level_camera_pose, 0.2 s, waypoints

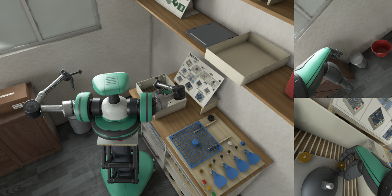R 177 1460 1334, 0 100 0, 99 0 14, 27, tips 16 26 124, 24 68 125, 5 68 125, -10 40 60, -22 40 54. L -614 1175 1211, 0 100 0, 42 0 -91, 96, tips 15 12 123, 21 -106 124, 4 -106 125, -13 -107 122, -28 -104 102. Base. Camera 2271, 0 74 67, 100 1 0
R544865583500600500599500514027t500500500i500500500m500500500r500500500l500500500 L346794553500600500542500409096t500500500i500500500m500500500r500500500l500500500 B500500500

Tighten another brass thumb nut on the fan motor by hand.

R544865584500600501581500559030t500498500i500501500m501501500r500500503l501499503
